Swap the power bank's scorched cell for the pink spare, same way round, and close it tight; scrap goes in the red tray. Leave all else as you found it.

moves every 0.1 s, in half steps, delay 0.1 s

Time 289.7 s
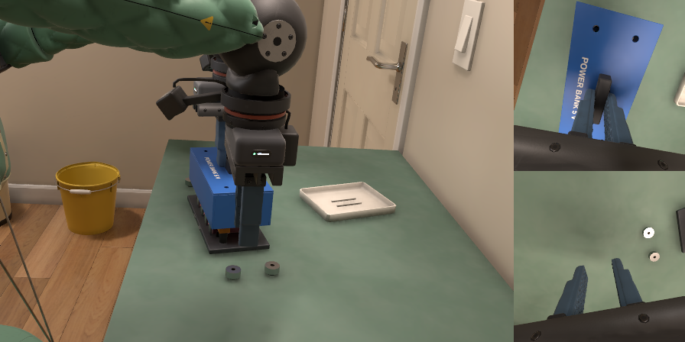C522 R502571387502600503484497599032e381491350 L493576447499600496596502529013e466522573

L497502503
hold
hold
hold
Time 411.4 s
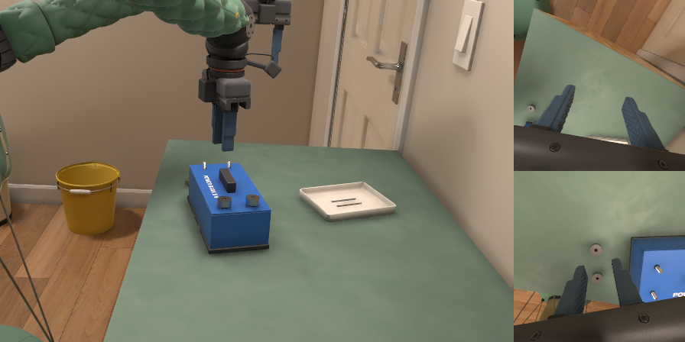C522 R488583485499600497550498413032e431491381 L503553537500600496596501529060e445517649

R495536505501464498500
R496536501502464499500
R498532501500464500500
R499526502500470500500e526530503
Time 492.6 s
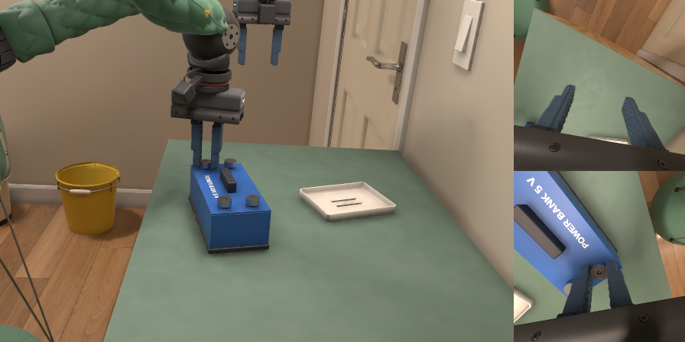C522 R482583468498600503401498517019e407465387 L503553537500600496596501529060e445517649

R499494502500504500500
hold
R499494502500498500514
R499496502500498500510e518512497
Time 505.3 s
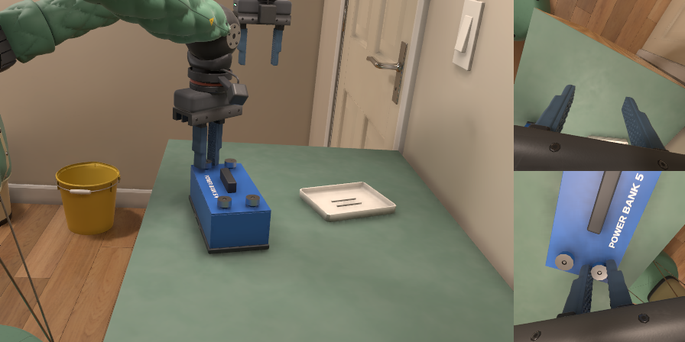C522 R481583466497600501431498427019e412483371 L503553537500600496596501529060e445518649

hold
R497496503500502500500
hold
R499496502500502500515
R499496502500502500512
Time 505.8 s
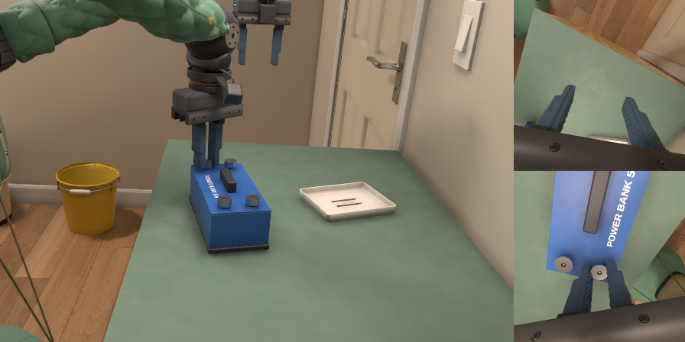C522 R481583466497600500427498431018e412482372 L503553537500600496596501529060e445517649

hold
hold
R496496501
R496482501
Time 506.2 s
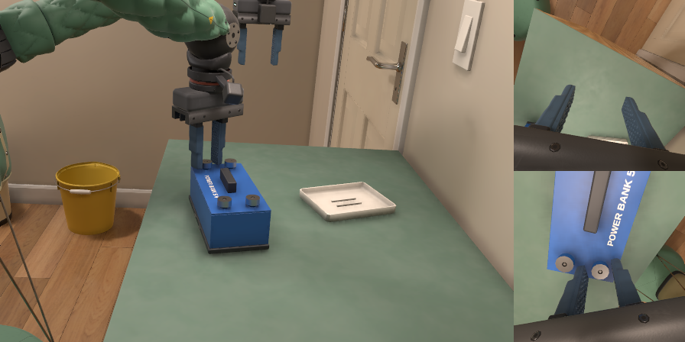C522 R481583466497600500427498432030e412482372 L503553537500600496596501529060e445517649

R496468501500498500540
R496464501500492500540
R497462503500484500540
R499452502500476500530
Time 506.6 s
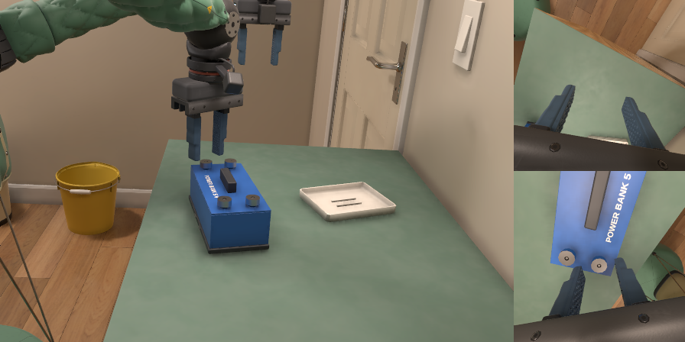C522 R481578466497600500429498430049e410481371 L503553537500600496596501529060e445517649

R499440498500470500500
R496438486500466500500
R491442475500466500500
R488452462500466500500e485528467
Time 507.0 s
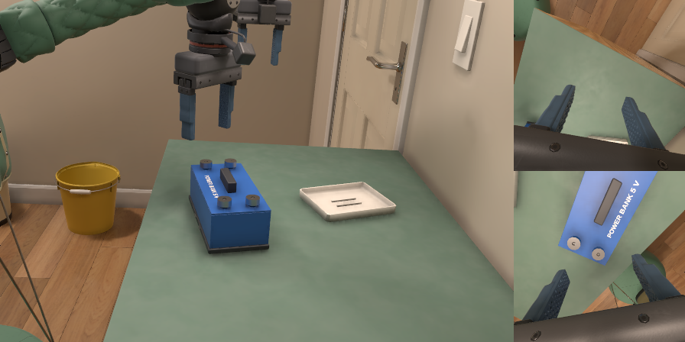C522 R481567464497600500445498416079e406482368 L503553537500600496596501529060e445517649

R487460452498464501500e483538459
R487466445498464501500
R489468443500466500500
R485474444500466500500
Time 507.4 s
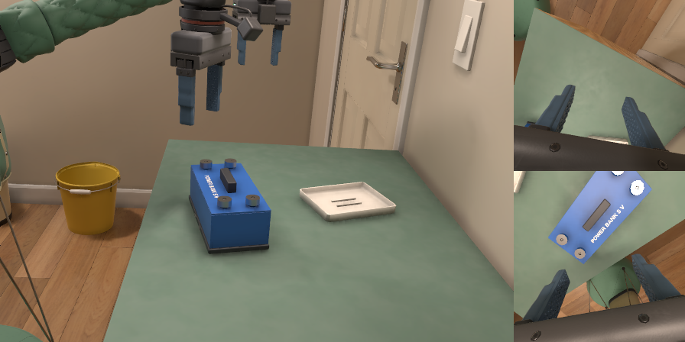C522 R479558453497600499469498405079e399489358 L503553537500600496596501529060e445518649

R483478445498466501500
R483480445498466501500
R485482444498468501500
R487484454500472500500
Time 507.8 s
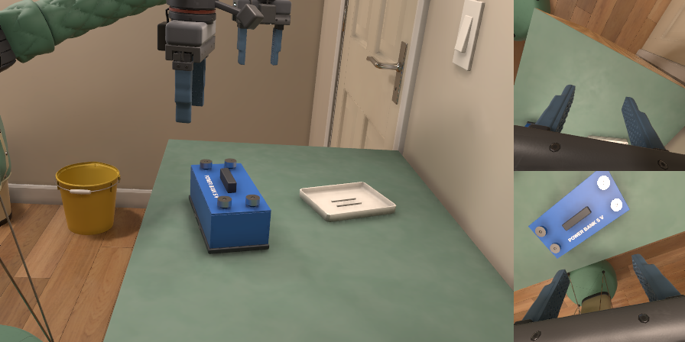C522 R476554440498600499495498400079e392498349 L503553537500600496596501529060e445518649

R489488468500480500500
R492492486498490501500
hold
hold
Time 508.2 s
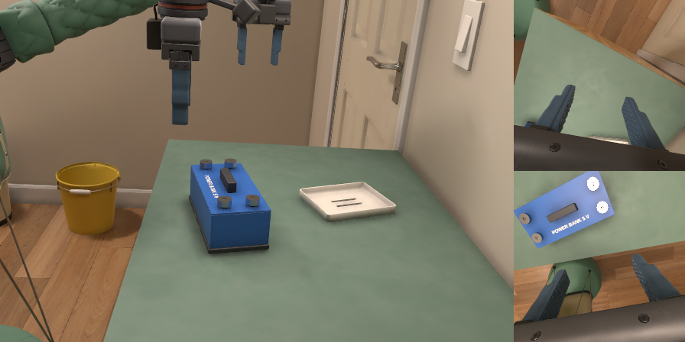C522 R475552432498600498510499401079e388504344 L503553537500600496596501529060e445518649

hold
hold
hold
hold
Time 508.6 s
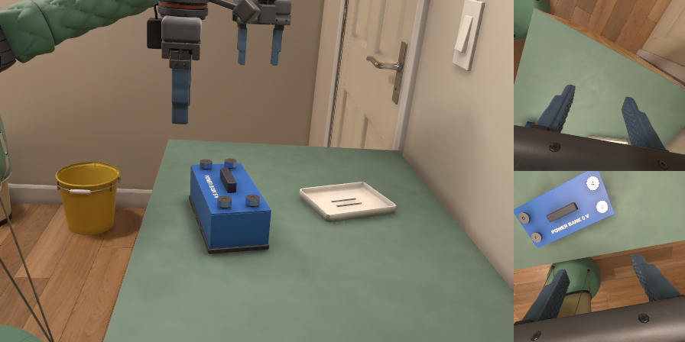C522 R475552432498600498510498401079e388504344 L503553537500600496596501529060e445518649

hold
hold
hold
hold
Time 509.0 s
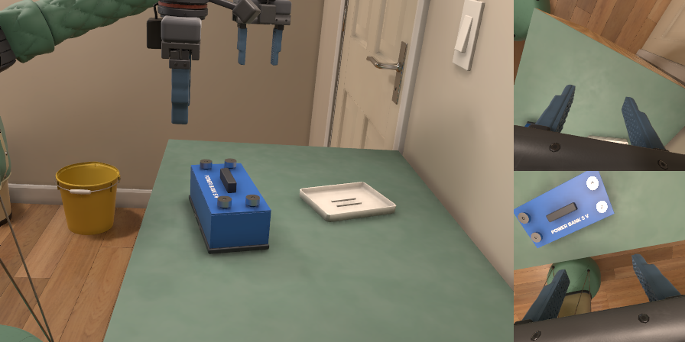C522 R475552432498600498510498401079e388504344 L503553537500600496596501529060e445518649

hold
hold
hold
hold
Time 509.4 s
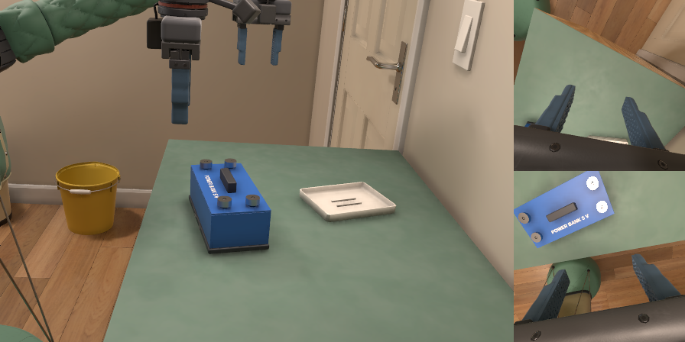C522 R475552432498600498510498401079e388504344 L503553537500600496596501529060e445518649

done
